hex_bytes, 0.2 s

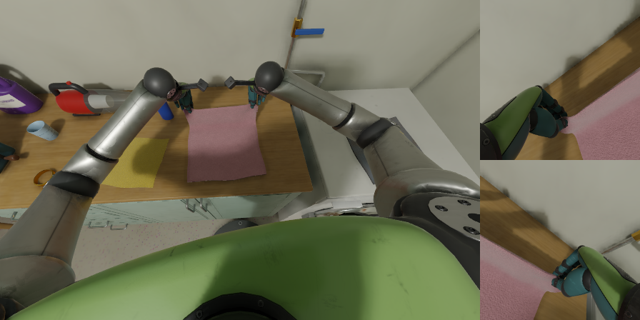R 49 465 492, -1 100 4, -8 -4 100, 0, tips 16 36 125, 22 51 126, 5 49 125, -13 47 121, -27 49 109. L -197 465 467, 0 100 3, 9 3 -100, 0, tips 15 -36 125, 21 -50 126, 4 -49 125, -13 -47 122, -27 -49 110. Camera 1431, 0 89 45, 100 0 0

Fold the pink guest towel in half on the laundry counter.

80A6B16E26FA7FF7FEFFF8008008008008008008008008008008008008008008007FF9556D790980A7FDFFF800800800800800800800800800800800800800800800
